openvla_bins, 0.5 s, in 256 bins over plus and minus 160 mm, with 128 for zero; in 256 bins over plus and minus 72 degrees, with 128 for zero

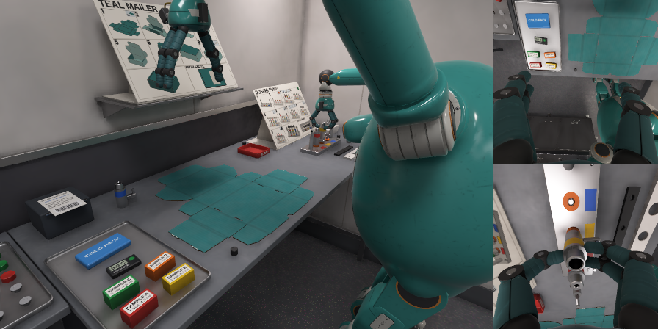R 362 -169 1388, 1 95 33, 79 20 -58, 23, tips 0 -23 130, 12 19 131, -12 16 131. L -109 -180 601, -1 92 38, 62 -29 73, 126, tips 0 75 145, 12 -74 147, -12 -74 147. Base. Camera 461, 0 -92 -38

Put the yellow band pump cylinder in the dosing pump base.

128 139 133 128 128 128 17 128 128 128 128 128 128 128 128 128 128 128 128 128 128 128 255 128 128 128 128 128 128 128 128 128 128 128 128
